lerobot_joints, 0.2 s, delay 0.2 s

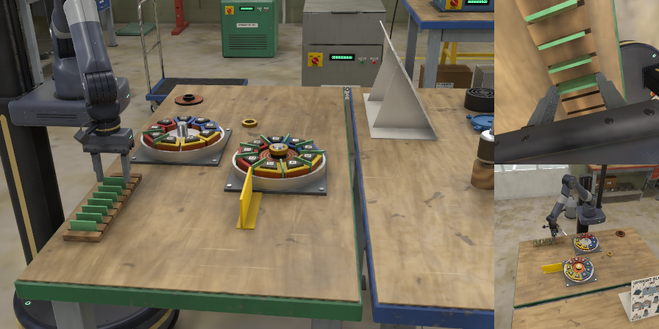R joints 59 53 83 0 43 31, 310 -416 49, 0 -1 -100, -100 0 0, 57. Torso joints 590. Base. Camera 813 -1547 641, -14 89 -43, 99 14 -3
{"j1.pos": 58.9, "j2.pos": 53.3, "j3.pos": 83.2, "j4.pos": -0.2, "j5.pos": 43.2, "j6.pos": 31.0, "grip.pos": 52, "t1.pos": 590.1, "forward.pos": 0.0, "left.pos": 0.0, "turn_left.pos": 0.0}

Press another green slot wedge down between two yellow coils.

{"j1.pos": 55.6, "j2.pos": 47.0, "j3.pos": 86.5, "j4.pos": -0.3, "j5.pos": 46.2, "j6.pos": 44.2, "grip.pos": 45, "t1.pos": 590.1, "forward.pos": -0.1, "left.pos": -0.1, "turn_left.pos": 0.0}
